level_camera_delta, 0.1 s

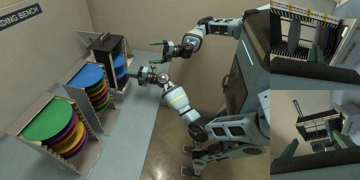R 77 434 695, -100 0 -6, 0 100 0, 110. L -66 517 616, -95 0 32, 0 100 0, 2. Base. Camera 694, -3 73 68, 100 4 0

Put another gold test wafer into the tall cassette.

R500500500 L506500498500500500504
